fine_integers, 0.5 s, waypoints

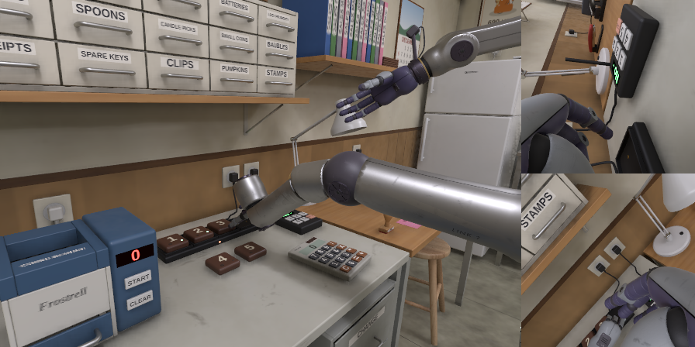R 546 50 448, 38 86 -35, 75 -50 -42, 106, tips 16 -12 136, 28 115 137, 5 116 138, -18 116 134. L 829 175 68, 71 3 -70, -17 98 -13, 63, tips 16 7 137, 28 -108 138, 5 -36 99, -11 -31 88. Camera 98 752 442, 73 -64 -24, -66 -75 2
54649,4963,44783,-19444,-6944,-9844,10560,1640,-1207,13575,2838,11470,13733,550,11564,13784,-1762,11578,13387,82900,17494,6818,-2652,23309,-714,6287,1621,702,13679,2775,-10840,13826,550,-3628,9862,-1090,-3070,8781

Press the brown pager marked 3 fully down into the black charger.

54612,4967,44791,-19447,-6949,-9849,10560,1640,-1205,13575,2837,11469,13733,550,11563,13785,-1762,11577,13388,76353,17779,14478,-2253,24008,-776,6652,1621,902,13679,2775,-11140,13826,550,-3646,9798,-1088,-3052,8732
